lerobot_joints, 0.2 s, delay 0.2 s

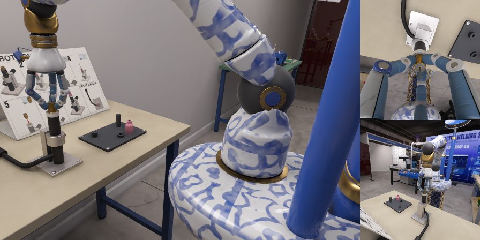R joints -26 39 -24 80 16 65 111, 586 99 195, 0 0 -100, -36 -93 0, 15, tips 0 -16 147, 15 4 146, -11 10 146. Torso joints 531. Camera -16 543 450, 40 -83 -38, -88 -46 7
{"j1.pos": -25.7, "j2.pos": 38.6, "j3.pos": -23.6, "j4.pos": 80.1, "j5.pos": 16.2, "j6.pos": 64.7, "j7.pos": 110.7, "grip.pos": 11, "thumb_x.pos": 0.0, "thumb_y.pos": -16.2, "thumb_z.pos": 146.7, "index_x.pos": 15.5, "index_y.pos": 4.1, "index_z.pos": 146.0, "middle_x.pos": -10.7, "middle_y.pos": 10.1, "middle_z.pos": 146.4, "t1.pos": 530.7}

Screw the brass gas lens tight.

{"j1.pos": -28.4, "j2.pos": 39.2, "j3.pos": -27.9, "j4.pos": 80.3, "j5.pos": 19.0, "j6.pos": 65.1, "j7.pos": 128.3, "grip.pos": 0, "thumb_x.pos": 0.0, "thumb_y.pos": -4.7, "thumb_z.pos": 140.7, "index_x.pos": -2.6, "index_y.pos": 4.1, "index_z.pos": 138.1, "middle_x.pos": -1.6, "middle_y.pos": -7.2, "middle_z.pos": 137.2, "t1.pos": 530.8}
